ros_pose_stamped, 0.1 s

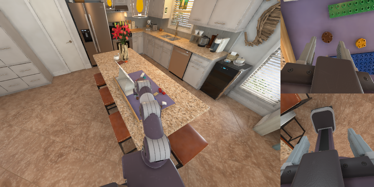R 329 -114 1221, 0 0 -100, 0 -100 0, 94. L 104 783 995, 1 29 -96, 100 -4 0, 52. Base. Head 76 45. Camera -40 83 1743, 17 69 -71, 97 -24 0
right_pose: {position: {x: 0.3295, y: -0.1135, z: 1.2207}, orientation: {x: 1.000, y: 0.000, z: 0.000, w: 0.001}}
right_gripper: {position: 0.0940}
left_pose: {position: {x: 0.1041, y: 0.7833, z: 0.9954}, orientation: {x: -0.714, y: -0.684, z: -0.107, w: 0.102}}
left_gripper: {position: 0.0517}
base: {forward: 0.0000, left: 0.0000, turn_left: 0.000}
head: {pan: 1.327, tilt: 0.781}

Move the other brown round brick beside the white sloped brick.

right_pose: {position: {x: 0.3299, y: -0.1141, z: 1.2205}, orientation: {x: 1.000, y: 0.000, z: -0.001, w: 0.000}}
left_pose: {position: {x: 0.1046, y: 0.7833, z: 0.9920}, orientation: {x: -0.714, y: -0.684, z: -0.107, w: 0.104}}
left_gripper: {position: 0.0521}
